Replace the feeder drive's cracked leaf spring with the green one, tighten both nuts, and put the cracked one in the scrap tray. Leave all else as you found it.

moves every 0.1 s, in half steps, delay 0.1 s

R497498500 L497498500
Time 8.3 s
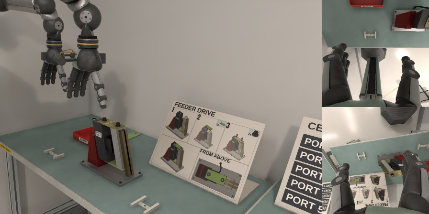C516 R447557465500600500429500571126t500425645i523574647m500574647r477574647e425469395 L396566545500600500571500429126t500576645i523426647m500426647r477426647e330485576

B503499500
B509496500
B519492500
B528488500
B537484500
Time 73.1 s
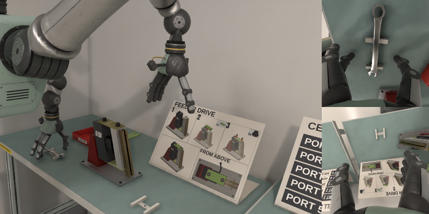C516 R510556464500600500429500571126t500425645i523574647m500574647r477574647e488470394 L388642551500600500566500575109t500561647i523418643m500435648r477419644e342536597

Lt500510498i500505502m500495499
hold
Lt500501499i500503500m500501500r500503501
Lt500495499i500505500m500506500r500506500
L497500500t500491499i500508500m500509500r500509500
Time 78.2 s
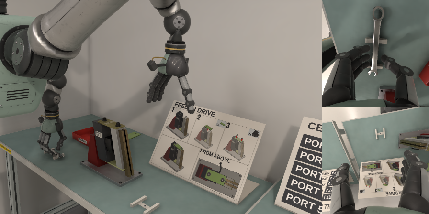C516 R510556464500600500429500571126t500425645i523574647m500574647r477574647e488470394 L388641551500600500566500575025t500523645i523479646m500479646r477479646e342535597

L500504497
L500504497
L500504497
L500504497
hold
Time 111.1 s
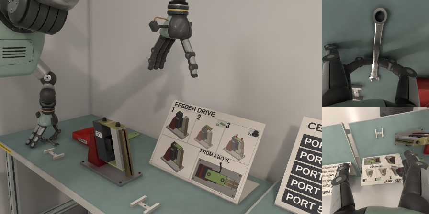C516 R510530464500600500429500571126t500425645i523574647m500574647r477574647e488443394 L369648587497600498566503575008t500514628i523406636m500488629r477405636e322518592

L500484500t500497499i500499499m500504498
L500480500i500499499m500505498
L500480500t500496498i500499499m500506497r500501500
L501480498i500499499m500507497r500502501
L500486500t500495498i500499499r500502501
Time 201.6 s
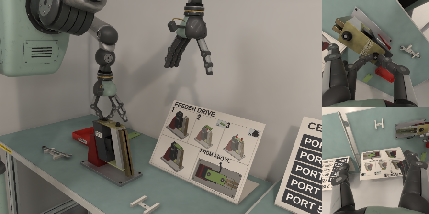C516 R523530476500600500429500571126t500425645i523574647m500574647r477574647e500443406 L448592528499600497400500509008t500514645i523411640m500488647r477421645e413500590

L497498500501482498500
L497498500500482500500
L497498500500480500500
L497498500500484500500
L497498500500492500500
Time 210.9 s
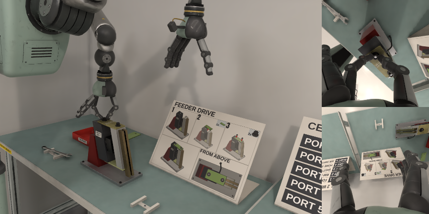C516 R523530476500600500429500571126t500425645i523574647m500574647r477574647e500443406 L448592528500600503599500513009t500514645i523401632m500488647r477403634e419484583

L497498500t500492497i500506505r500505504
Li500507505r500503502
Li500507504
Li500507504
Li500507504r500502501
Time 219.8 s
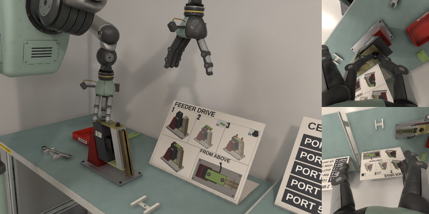C516 R523530476500600500429500571126t500425645i523574647m500574647r477574647e500443406 L448591528497600499495501600009t500514646i523398630m500487647r477398630e415498588

Lt500491496i500506505m500515494r500506505
Li500506505r500506505
Li500507505r500507505
Lr500507504
Lr500507504
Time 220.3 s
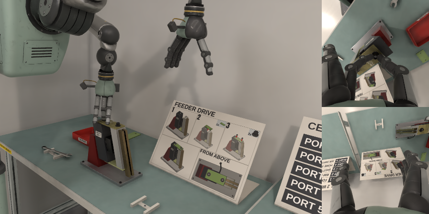C516 R523530476500600500429500571126t500425645i523574647m500574647r477574647e500443406 L448591528497600499495501600008t500513645i523407637m500488647r477407637e415498588

Li500504503r500507504
Li500505503r500507504
Li500504502r500507504
Li500501500
Li500501501r500504502
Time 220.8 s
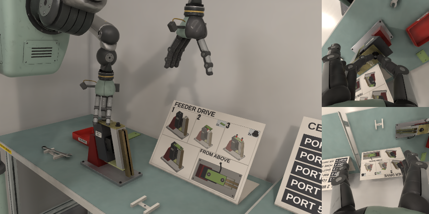C516 R523530476500600500429500571126t500425645i523574647m500574647r477574647e500443406 L448591528497600499495501600008t500513645i523415642m500488647r477419644e415498588

Li500504502
Li500503502
Li500499499
Li500500499r500501500
hold
Li500503501
Li500505502
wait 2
L497498500500496500500
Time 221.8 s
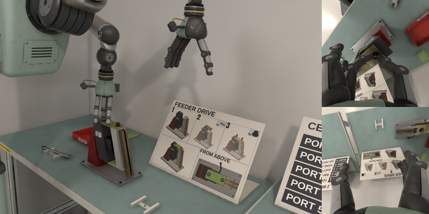C516 R523530476500600500429500571126t500425645i523574647m500574647r477574647e500443406 L448591528497600499495501600008t500513645i523421644m500488647r477422645e415498588

L497498500500488500500
L497498500500480500500
L497498500500478500500
L497500500500478500500
L497500500500480500500
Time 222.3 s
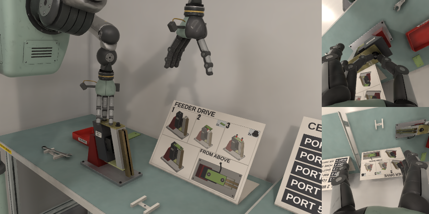C516 R523530476500600500429500571126t500425645i523574647m500574647r477574647e500443406 L448591528497600499481501598007t500513645i523422645m500488647r477422645e414499588

L497498500500478500500
L497498500501478498500
L497498500501478498500
L497498500498478499500
L497500500498478499500
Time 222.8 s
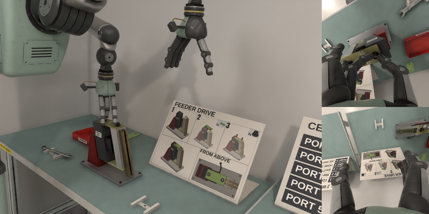C516 R523530476500600500429500571126t500425645i523574647m500574647r477574647e500443406 L448591528497600498461500592007t500513645i523422645m500488647r477422645e414500589

L497500500500478500500
L497500500500478500500
L497500500500478500500
L497500500502480501500
L497500500502478501500
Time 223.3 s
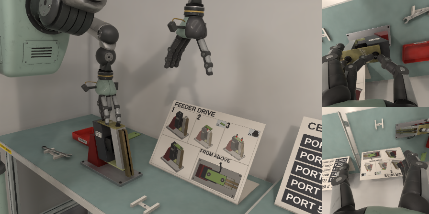C516 R523530476500600500429500571126t500425645i523574647m500574647r477574647e500443406 L448591528499600497443502582007t500513645i523422645m500488647r477419644e412502590

L497498500502478501500
L497498500502478501500
L497498500500478500500
L497498500500478500500
L496498499500478500500
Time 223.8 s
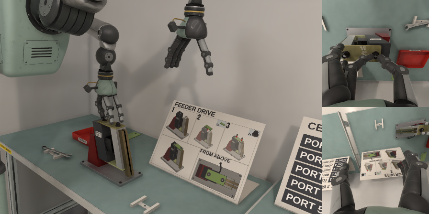C516 R523530476500600500429500571126t500425645i523574647m500574647r477574647e500443406 L448591528499600497428501569007t500513645i523422645m500488647r477422645e412503590

L496500499500478500500
L497500500500478500500
L497498500500480500500
L497498500500484500500
hold
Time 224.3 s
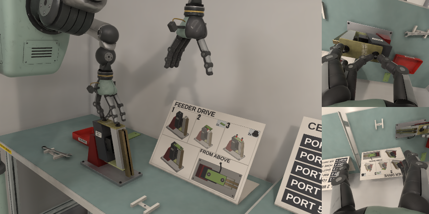C516 R523530476500600500429500571126t500425645i523574647m500574647r477574647e500443406 L448591528499600497416501554007t500513645i523422645m500489647r477422645e412504590

Lt500493498m500512495
Lt500495498i500496499m500510496r500496498
Li500494497r500494497
Li500493496r500492496
L497498500
Li500495497r500495498e503486500
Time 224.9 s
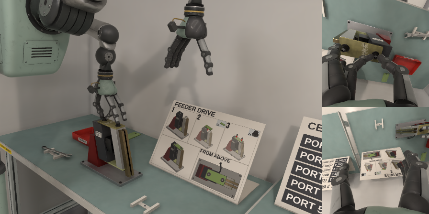C516 R523530476500600500429500571126t500425645i523574647m500574647r477574647e500443406 L448591528499600497415501552007t500514645i523417643m500488647r477417642e412504590

L496496499
Le503484500
L496496499r500499499
L497498500i500499500m500508497r500498498
Lt500497499m500506498r500499499
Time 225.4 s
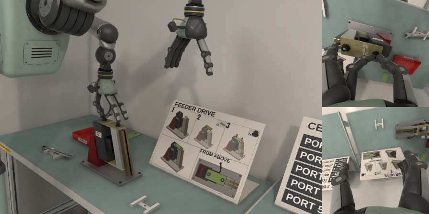C516 R523530476500600500429500571126t500425645i523574647m500574647r477574647e500443406 L448590528499600497415501552000t500511644i523412640m500492645r477412640e412500590

Lt500497499i500502501m500507497r500502501
L494502501t500496499i500504502m500508497r500505503
Li500505503m500510496r500506504
Lt500496499i500506503r500506503
Li500506503r500505502
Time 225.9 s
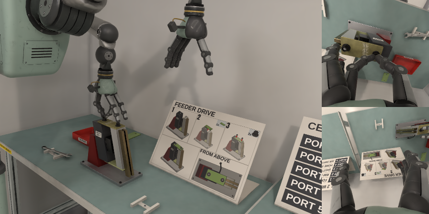C516 R523530476500600500429500571126t500425645i523574647m500574647r477574647e500443406 L449590528499600497415501552000t500508643i523415642m500493645r477415642e412500590

hold
Li500503502r500504502
hold
hold
L494504501
hold
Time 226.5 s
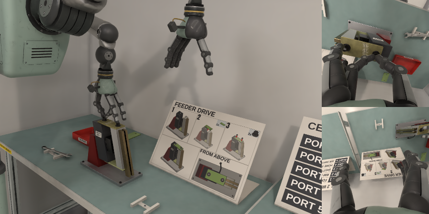C516 R523530476500600500429500571126t500425645i523574647m500574647r477574647e500443406 L448590528499600497415501552000t500508643i523421645m500493646r477422645e412500590

L494506501498500499500
hold
L496508502
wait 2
L497500500t500498499
Lt500501500i500493496m500505497r500493496
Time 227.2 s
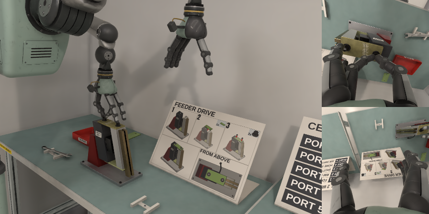C516 R522530476500600500429500571126t500425645i523574647m500574647r477574647e500443406 L448590528500600496415502552000t500508643i523421645m500493646r477422645e412501590

L497500500t500506501i500483489m500497500r500482489
Lt500509502i500483489m500491501r500481489
Lt500510502i500484489r500486491
Lt500510502i500488491r500490492
Lt500505501i500493495r500494495
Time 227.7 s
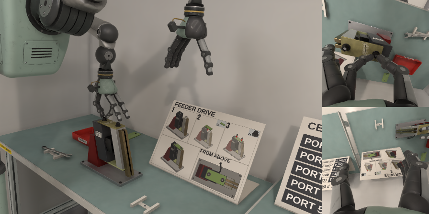C516 R523530476500600500429500571126t500425645i523574647m500574647r477574647e500443406 L448590528499600496415501552009t500514644i523405635m500487646r477403634e412501590

Lt500501500i500496497r500497498
Lr500497498
Lt500499500r500497497
hold
Lr500497497
Lr500496496
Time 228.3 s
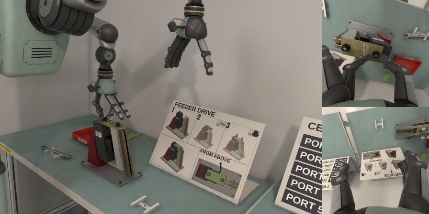C516 R523530476500600500429500571126t500425645i523574647m500574647r477574647e500443406 L449590528499600496415502552016t500518645i523397629m500484647r477401632e412501590

Lr500497497
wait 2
Lr500497498
hold
Lr500496496
Lr500498498
L497498500500506500500
L497498500500528500500
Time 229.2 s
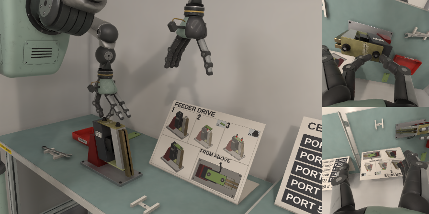C516 R523530476500600500429500571126t500425645i523574647m500574647r477574647e500443406 L449590528499600496415502552016t500518645i523397629m500484647r477398630e412501590

L497498500500550500500
L497500500500560500500
L497500500500560500500
L497498500498560499500
L497498500498560499500
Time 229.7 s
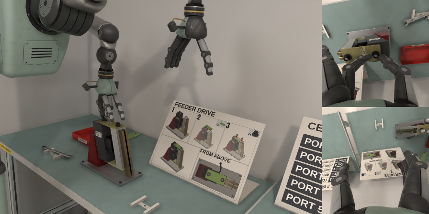C516 R523530476500600500429500571126t500425645i523574647m500574647r477574647e500443406 L448590528498600497444501583016t500518645i523397629m500484647r477398629e413499590

L497498500501560498500
L497498500501560498500
L497500500500562500500
L497500500500560500500
L496498499500560500500
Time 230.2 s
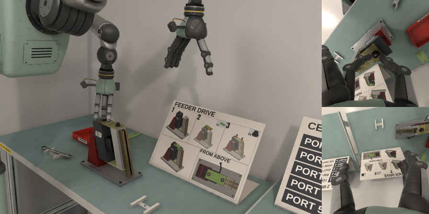C516 R523530476500600500429500571126t500425645i523574647m500574647r477574647e500443406 L448590528497600498498502600016t500518645i523397629m500484647r477398629e414496588

L496498499500560500500
L498498499500560500500
L498498499500562500500
L497498500500562500500
L497500500500560500500
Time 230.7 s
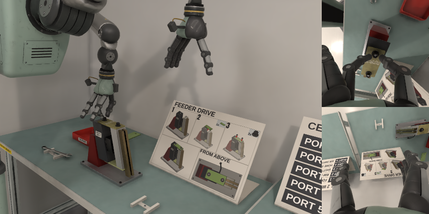C516 R523530476500600500429500571126t500425645i523574647m500574647r477574647e500443406 L448590528496600500553502585016t500518645i523397629m500484647r477398629e416493587

L497500500500560500500
L496498499500554500500
L496498499498534499500
hold
hold
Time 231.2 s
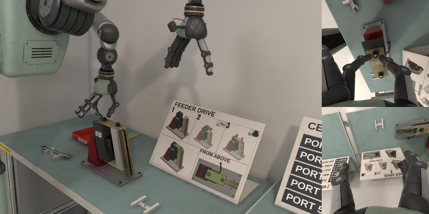C516 R523530476500600500429500571126t500425645i523574647m500574647r477574647e500443406 L448590528496600502586502550016t500518645i523397629m500484647r477398629e417491585

hold
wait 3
Lt500498500m500502500
Lt500495500m500505500
hold
Lt500495500m500505500
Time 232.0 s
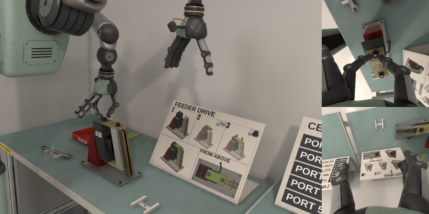C516 R523530476500600500429500571126t500425645i523574647m500574647r477574647e500443406 L448590528497600501587502550011t500515645i523397629m500487647r477398629e417491586

Lt500495500m500505500
Lt500495500m500501500
Lt500499500m500502499
Lt500497498i500501501m500507497r500502501
Lt500496497i500504503m500509496r500506505
Lt500495498i500505505m500509497r500506505
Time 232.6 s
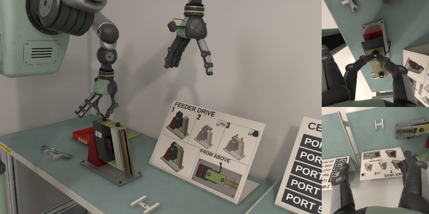C516 R523530476500600500429500571126t500425645i523574647m500574647r477574647e500443406 L448590528497600501587502550002t500511645i523398629m500491646r477399630e417491586

Li500506505m500508497r500505504
Lt500496499i500506505m500509497r500506505
Li500506505m500510496r500507505
L497498500t500496498i500507505m500511495r500507504
Lr500507504
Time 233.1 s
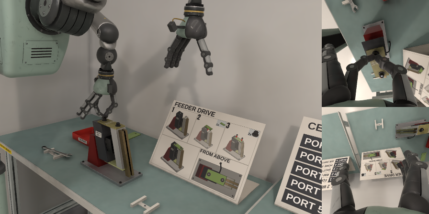C516 R522530476500600500429500571126t500425645i523574647m500574647r477574647e500443406 L448590528496600501587502550000t500507643i523406637m500493646r477408637e417491586

Lt500496498m500511495r500507504
Li500504502r500507504
Li500504503r500507504
Li500505503r500507503
Li500504502
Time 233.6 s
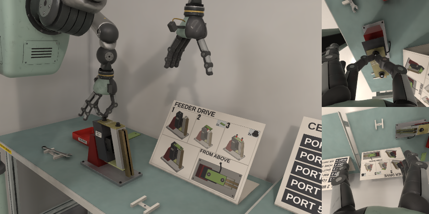C516 R523530476500600500429500571126t500425645i523574647m500574647r477574647e500443406 L448590528496600501587502550000t500507643i523413641m500493646r477418643e417491586

Li500500499r500503502
Li500501500
Li500503501
Li500506503
hold
Li500504502
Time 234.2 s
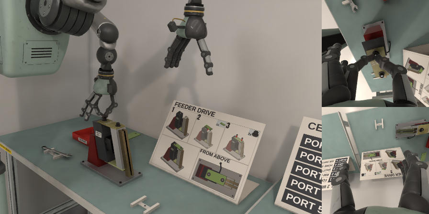C516 R523530476500600500429500571126t500425645i523574647m500574647r477574647e500443406 L448590528496600501587502550000t500507643i523418643m500493646r477422645e417491586

Lt500493497i500501500m500515492r500499499
L497496500501500498500t500486493i500498499m500526485r500497498e502490497
L497494500t500484492i500498499m500528483e502480497
L498488499499500494500t500484491m500529482r500498499e497474500
L498484499498500493500t500483490m500530481
